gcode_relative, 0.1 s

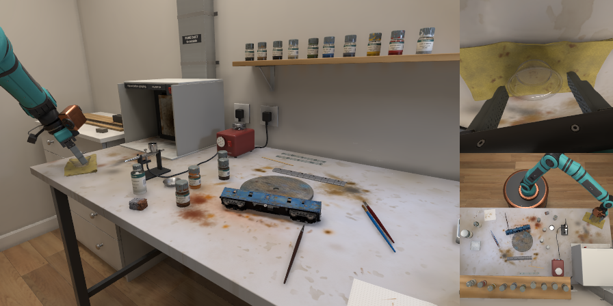R 855 133 31, 20 -35 -91, 87 50 0, 84. Camera -163 -304 332, 95 -9 -29, -11 -99 -2

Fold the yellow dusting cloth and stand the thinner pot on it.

G91 G1 X-3.1 Y5.4 Z19.9 A1.8 B1.1 C0.0 S83.8
